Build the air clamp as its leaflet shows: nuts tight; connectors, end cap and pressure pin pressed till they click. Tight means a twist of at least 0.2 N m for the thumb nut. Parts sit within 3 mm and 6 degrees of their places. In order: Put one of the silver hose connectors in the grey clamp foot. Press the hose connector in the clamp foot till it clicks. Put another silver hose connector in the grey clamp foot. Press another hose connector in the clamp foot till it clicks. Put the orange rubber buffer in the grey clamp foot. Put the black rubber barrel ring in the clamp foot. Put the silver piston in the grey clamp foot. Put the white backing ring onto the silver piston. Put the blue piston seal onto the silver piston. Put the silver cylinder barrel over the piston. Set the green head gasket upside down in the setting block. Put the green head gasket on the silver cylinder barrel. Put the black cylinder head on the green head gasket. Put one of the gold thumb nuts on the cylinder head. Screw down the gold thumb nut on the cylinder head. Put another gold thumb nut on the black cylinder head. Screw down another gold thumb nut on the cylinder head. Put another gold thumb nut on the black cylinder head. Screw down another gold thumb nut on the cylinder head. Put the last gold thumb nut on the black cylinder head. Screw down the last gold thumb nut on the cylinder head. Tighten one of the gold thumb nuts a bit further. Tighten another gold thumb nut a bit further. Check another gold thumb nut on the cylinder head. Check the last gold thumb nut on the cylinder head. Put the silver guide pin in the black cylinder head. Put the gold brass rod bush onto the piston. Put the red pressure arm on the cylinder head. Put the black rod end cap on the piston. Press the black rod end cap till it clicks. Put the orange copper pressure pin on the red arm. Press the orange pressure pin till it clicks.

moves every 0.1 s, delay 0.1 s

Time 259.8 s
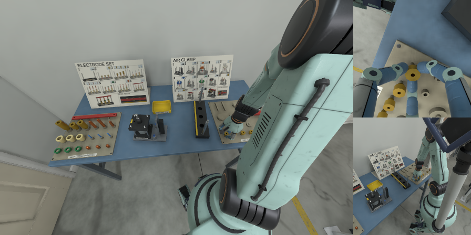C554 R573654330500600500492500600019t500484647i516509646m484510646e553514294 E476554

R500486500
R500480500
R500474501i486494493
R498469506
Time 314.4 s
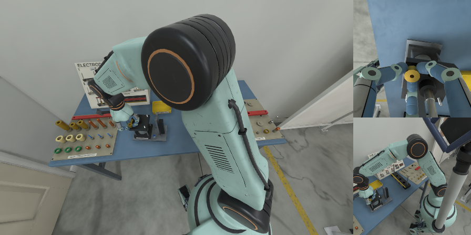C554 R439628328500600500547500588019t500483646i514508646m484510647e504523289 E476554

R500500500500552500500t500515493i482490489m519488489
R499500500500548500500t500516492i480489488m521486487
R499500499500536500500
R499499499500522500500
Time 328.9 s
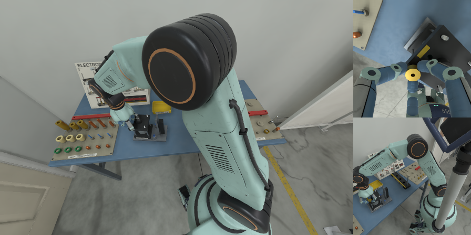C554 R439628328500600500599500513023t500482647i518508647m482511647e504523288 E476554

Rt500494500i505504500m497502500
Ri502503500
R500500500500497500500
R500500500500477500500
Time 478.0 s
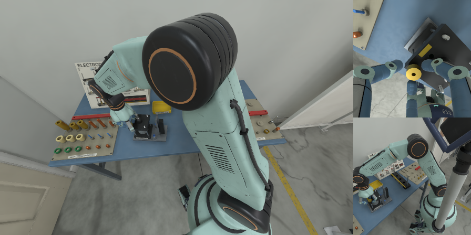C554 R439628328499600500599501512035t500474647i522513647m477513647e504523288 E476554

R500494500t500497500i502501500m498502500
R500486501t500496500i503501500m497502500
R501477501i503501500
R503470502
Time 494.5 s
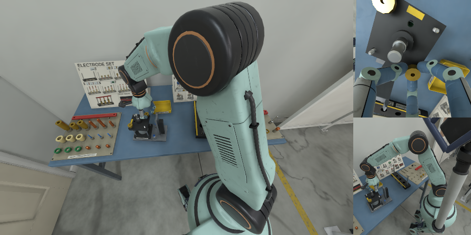C554 R459628345500600500513500599018t500484646i516508646m486509646e513521293 E476554

R500500500500517500500
R500500500500516500500
R500500500500510500500
hold
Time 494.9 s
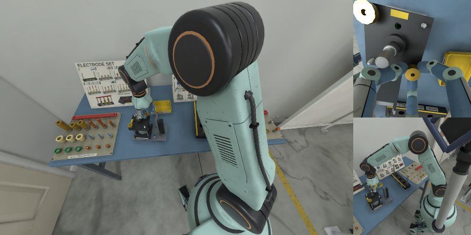C554 R459628345500600500536500593018t500484646i516508646m486509646e513521293 E476554

Ri479491488m518487488
hold
Rt500510495i484493492m514490492
Rt500504499i495497498m505497498
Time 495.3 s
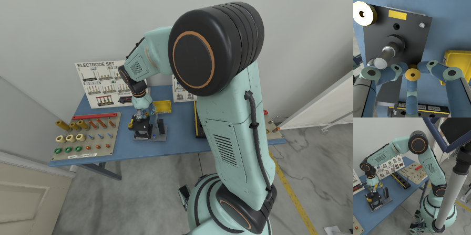C554 R459628345500600500537500593020t500482646i517509646m485508647e513521293 E476554

Rt500499500i501500500m499501500
Rt500497500i503501500m498502500
Rt500495500i504502500m496503500
Rt500493500i505504500m493504500
Rt500495500i503503500m494503500
hold
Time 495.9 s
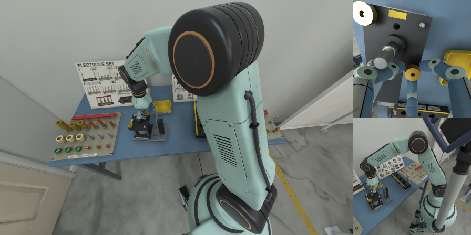C554 R459628345500600500537500593032t500476646i522512646m480512647e513521293 E476554

R500500500500499500500m499500500
R500500500500493500500
R500500500500486500500
R499501500500482500500
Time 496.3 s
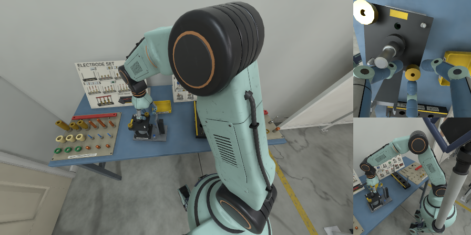C554 R459628345500600500533500594035t500475646i522513646m478513647e513521293 E476554

R499501500500482500500
R500500500500482500500
R500500500500482501500
R500500500500482501500
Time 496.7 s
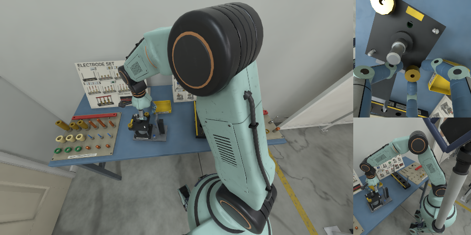C554 R458628345500600500507500600035t500475646i522513646m478513647e513521293 E476554

R500500501500482500500
R500500501500482500500
R500500500500483500500
R500500500500483500500
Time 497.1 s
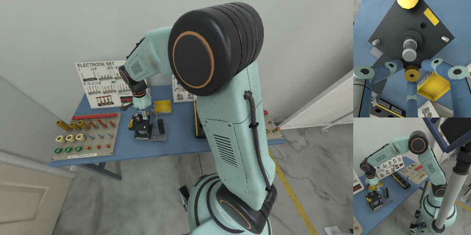C554 R458628346499600500479500598035t500475646i522513646m478513647e513522293 E476554

R500501500500482500500
R500501500500482500500
R500500500500482500500
R500500500500482500500
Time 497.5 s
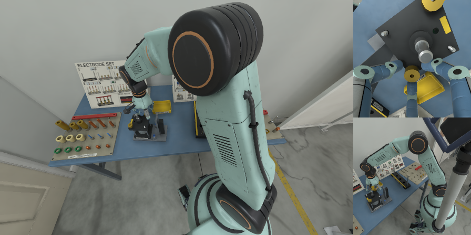C554 R458628346499600500453500588035t500475646i522513646m478513647e513522294 E476554

R501500500500482500500
R501500500500482500500
R500500500500484500500
R499500500500490500500
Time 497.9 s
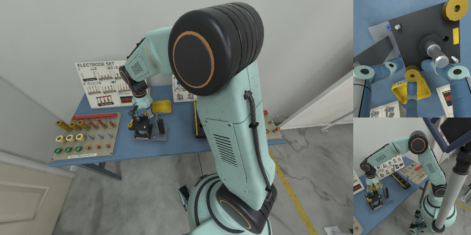C554 R459628346499600499431500572035t500475646i522513646m478513647e513521294 E476554

hold
hold
hold
Rt500504500i496498500m505498500
hold
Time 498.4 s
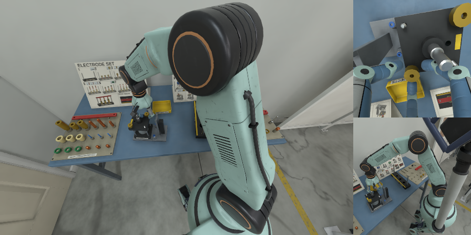C554 R458628346500600499425500566033t500476646i522512646m479512647e513522294 E476554

Rt500504500i496498500m505497500
Rt500504500i496498500m505497500
Rt500504500i496498500m504497500
Rt500504500i496498500m500499499
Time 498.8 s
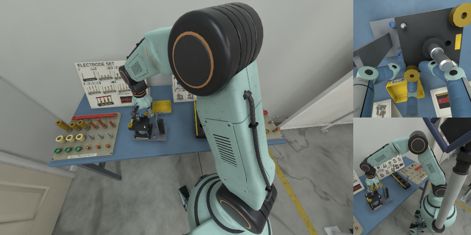C554 R458628346500600499425500566023t500480646i517510647m483510647e513522294 E476554

Rt500499500i498499500m500500499
Rt500505497i493496496m509494495
R501500500500508500500t500510495i487492493m516491492
R501500500500521500500t500512495i487492492m517490492
R500499500500534500500m515490493
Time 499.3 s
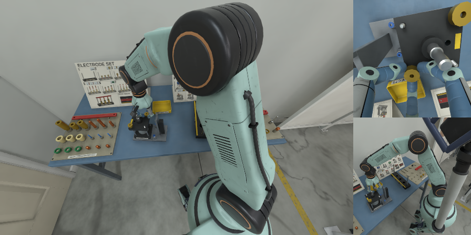C554 R458628346499600499428500569020t500482646i516509646m485510646e513522294 E476554

R500499499500545500500t500510496i486494493m513489493
R499500499500551500500t500511495i484494492m514488492
R499499499500552500500t500512494i482493491m516487490
R500499499499547500500t500514493i481491489m518486488
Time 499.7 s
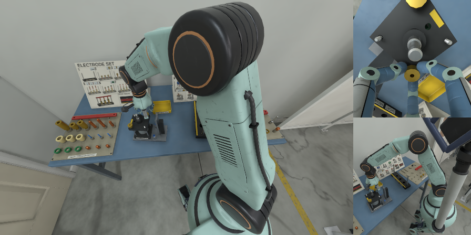C554 R458628346499600500483500599019t500482646i516508646m486510647e513522293 E476554

R500499499499536500500t500515493i480490489m519485488
R500499499500523500500t500514493m519485487
R499499499500510500500i480491488
hold
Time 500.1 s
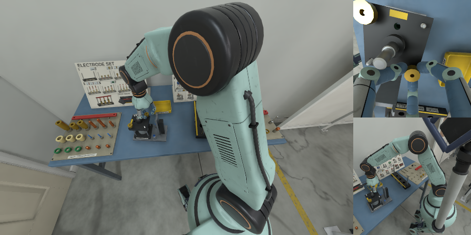C554 R459628345500600499537501593019t500483646i516508646m486510647e513521293 E476554

R500499500500500500500
hold
Rt500507497i489495495m510492495
R499499499t500501500i500500501m501500500
Rt500498500i502501500m498501500
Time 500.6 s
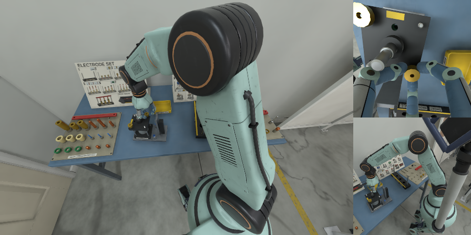C554 R459628346500600499539501592019t500482646i516508646m485509647e513522294 E476554

Rt500496500i503502500m497501500
Rt500493500i505503499m493502499
Rt500495500i505503500m493502499
Rt500497500i503502500m496502499
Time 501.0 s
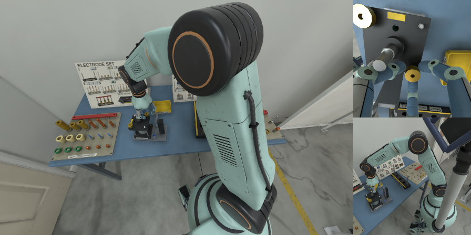C554 R458628345500600499539501592030t500477646i520511646m480512647e513522293 E476554

Rm499501500
R500500500500488500500
R500501500500465500500
R500501500500450500500m500499500
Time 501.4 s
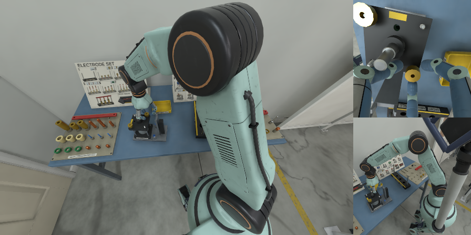C554 R458628345500600499532501595035t500475646i522512646m478514646e513522293 E476554

R500500500500446500500
R500499500500446501500
R501499500500445501500
R501500500500457500500
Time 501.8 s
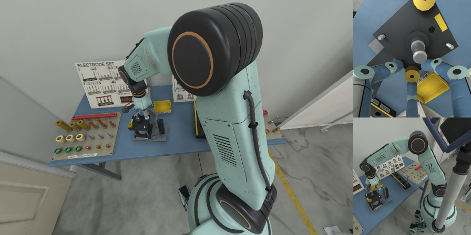C554 R458628345499600499456500590035t500475646i522512646m477513646e513522293 E476554

R500500500500479500500
hold
hold
Rt500504500i496498500m504498500
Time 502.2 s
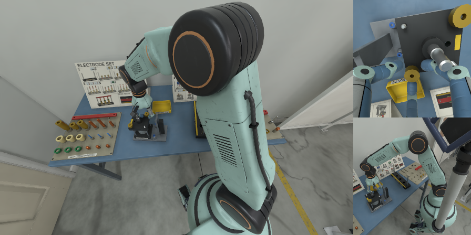C554 R458628345499600499425500566035t500475646i522512646m477513646e513521293 E476554

hold
Rt500504500i496498500m504498500
Rt500504500i496498500m504498500
Rt500504500i496498500m504498500
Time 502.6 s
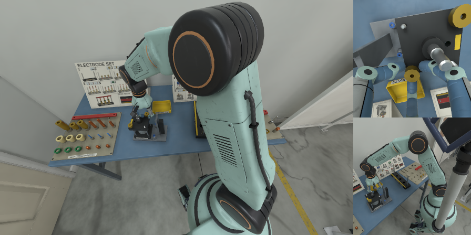C554 R458628345499600499425500566026t500479646i518510646m481511646e513521293 E476554

Rt500504500i496498500m504498500
Rt500499500i496498500m500500499
Rt500505498i493496496m508495496
R500501500500502500500t500511495i486492492m515491492
R500501500500514500500
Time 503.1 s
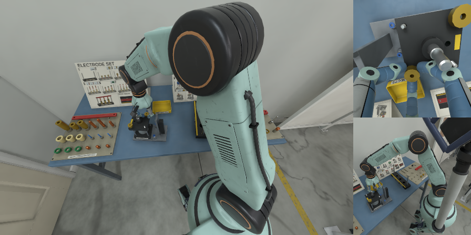C554 R458628345499600499425500566020t500482646i515508646m483510646e513521293 E476554

R500500500500528500500
R500500500500540499500
R500500499500548499500t500511495i486493492m515490492
R500500499500552500500t500512494i484492491m516488491
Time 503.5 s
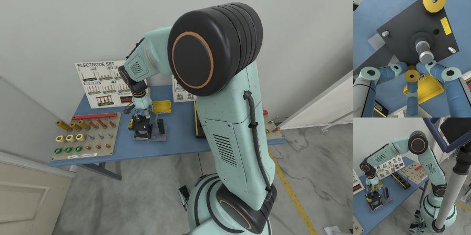C554 R458628345500600499464501593019t500483646i515508646m484510646e512522294 E476554

R500500499500551500500t500513493i482491489m518487489
R500500499500542500500t500514493i481491489m519486488
R500500499500530500500
R501500499500517500500
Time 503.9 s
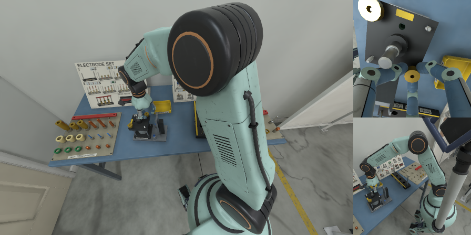C554 R458628345500600500530500595019t500484645i514508646m484510646e513522293 E476554

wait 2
Rt500510495i485492492m514490492
Rt500504499i495497498m505496498
Rt500499500i501500500m499500500
R500501499t500497500i502501500m497502500
Rt500495500i504502500m496502500
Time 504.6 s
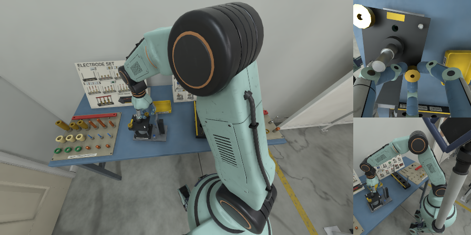C554 R458628345500600500540500592021t500482646i516509647m483511647e513521293 E476554

Rt500493500i506503500m494503500
Ri506503500m496501500
Ri503502500
R500499500500496500500t500499501
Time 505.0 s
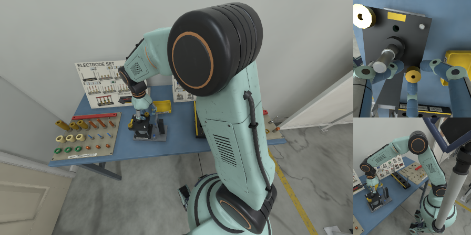C554 R458628345500600500539500592034t500476646i521512647m478513646e512522293 E476554

R500499500500477500500
R500500501500456500500
R500500501500447500500
R501500501500445500500
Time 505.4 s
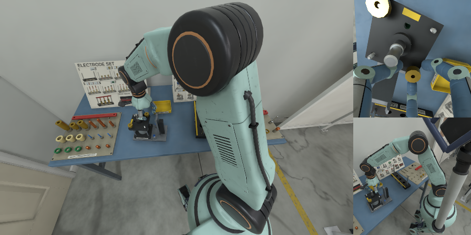C554 R458628345500600500506500600035t500474647i522513647m477513646e512522293 E476554

R501500500500445501500
R501500499500449501500
R500500500500469500500
R500500500500489500500
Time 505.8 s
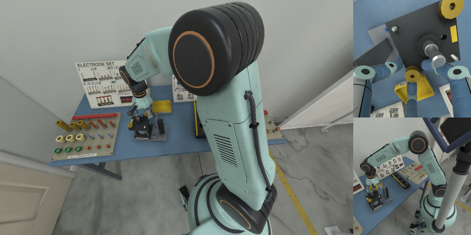C554 R459628345499600499432500573035t500475647i522513647m477513646e513521293 E476554

hold
R500500500
Rt500506500i496498500m504498500
hold
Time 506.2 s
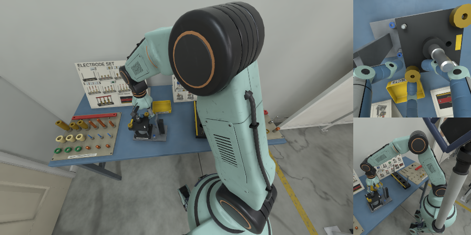C554 R458628345499600499425500566035t500475647i522513647m478513646e513521293 E476554

Rt500506500i496498500m504498500
Rt500506500i496497500m504498500
Rt500506500i496497500m504498500
Rt500501500i496497500m504498500
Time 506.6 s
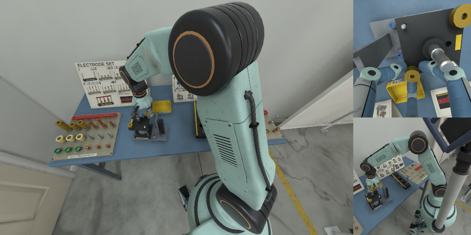C554 R458628345499600499425500566023t500482647i517510647m482510647e513521293 E476554

Rt500500499i498499500m500500499
Rt500508496i492496496m508495496
R500501500500502499500t500515493i485492491m515491491
R500500500500514499500t500519491i480489487m521488488
R500499500500528500500i481489488
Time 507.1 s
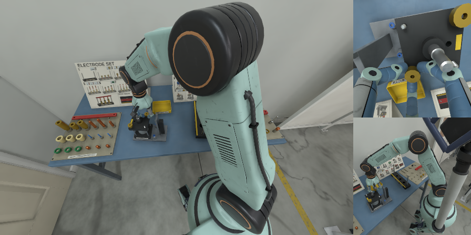C554 R458628345500600499426500567019t500484647i515509646m483510646e513522294 E476554

R500499501500540500500t500515493i484491491m516489491
R500499501500549500500i483490490m517488490
R500500501500552500500t500517491i480489488m518487489
R500500500500550500500i480490488
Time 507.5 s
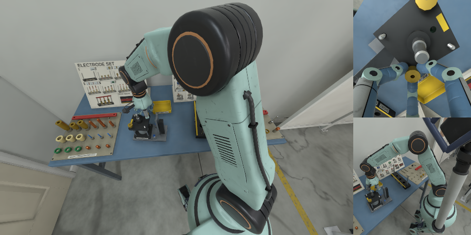C554 R458628345500600499474501596018t500484647i515508646m484510646e513522294 E476554

R500499500500542500500
R501499501500531500500
R501499501500516500500t500515493i483491491m515489491
R501499500500505500500i482491490m516489491
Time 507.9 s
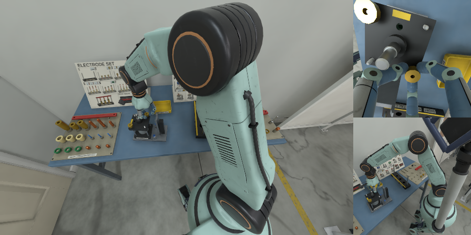C554 R458628345499600499535501594018t500484647i515508646m484509646e513522294 E476554

Rt500517491i480490488m518488489
hold
Rt500513494i485492492m514490493
Rt500505498i495497498m505497498
R501500501t500499500i501500500m499500500
Rt500497500i503502500m497501500
Rt500496500i504503500m496502500
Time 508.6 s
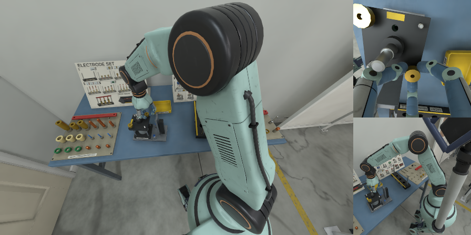C554 R458628346499600499540501592022t500482647i517508647m483510646e513522294 E476554

R500500500t500491499i506505500m493504500
Ri504503500m496502500
Rt500496499
R500500500500496500500
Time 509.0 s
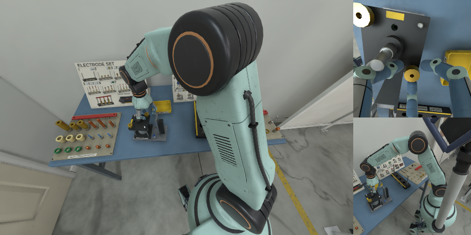C554 R458628346499600499539501592035t500474647i522512647m478513646e513522294 E476554

R500500500500477500500t500501500
R500499500500456500500
R500499500501447500500
R500500500501446500500
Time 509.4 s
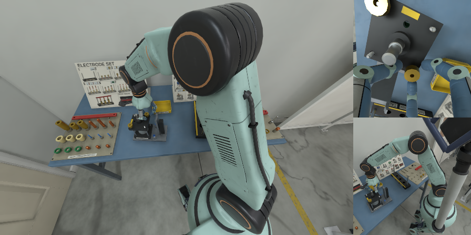C554 R458628346500600499506501600035t500474646i522513647m478513646e513522294 E476554

R500500500500444500500
R499501500500449500500
R499501500500468500500
R500500500500489500500
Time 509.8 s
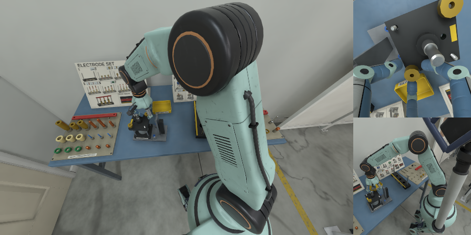C554 R458628346500600500428500569035t500474646i522513647m478513646e512522294 E476554

hold
hold
Rt500504500i496498500m504498500
hold
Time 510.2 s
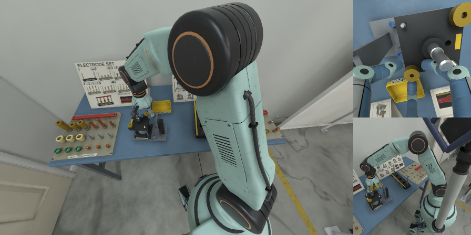C554 R458628346500600500425500566035t500474646i522513647m478513646e513522294 E476554

Rt500504500i496498500m504498500
Rt500504500i496498500m504498500
Rt500504500i496498500m504498500
Rt500504500i496498500m504498500
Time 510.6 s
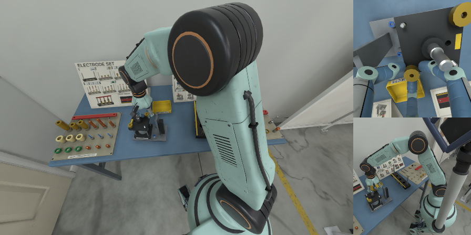C554 R458628346500600500425500566024t500480646i517510647m483510646e513522294 E476554

Rt500499500i495497500m499500500
Rt500504498i495497497m505497497
R500500500500502500500t500510495i488493493m513492493
R500500500500514500500t500512495i486492492m515491492
R500500500500528500500m514492493
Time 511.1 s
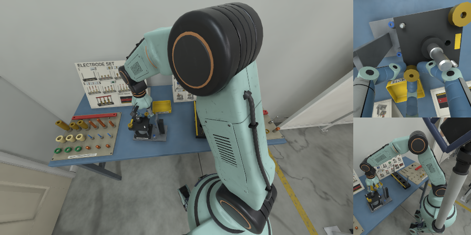C554 R458628346500600500426500567020t500481646i515509646m484509646e513522294 E476554

R500500500499540500500i486493492
R500500500499548500500t500512495i485493491m514491492
R500500500500552500500t500513494i483491490m516489491
R500499499500551500500t500515493i481491489m518488489
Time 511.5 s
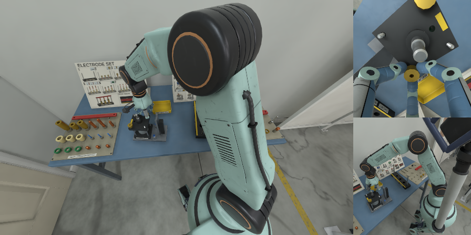C554 R458628346500600499473501596019t500482646i515508646m485510646e512522294 E476554

R500499499500541500500
R500499499500530500500m518487489
R500499499500516500500
R500499499500506500500
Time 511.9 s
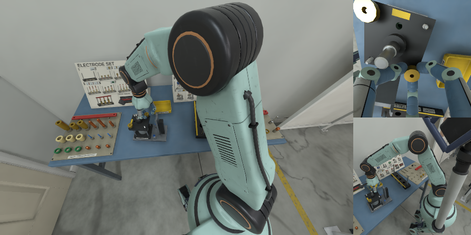C554 R458628346499600500534501594018t500483646i515508646m485510646e513522293 E476554

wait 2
Rt500511495i485492492m514490492
Rt500504499i495497498m505496498
R499499499t500499500i501500500m499500500
Rt500497500i502501500m497501500
Rt500495499i504502499m496502499
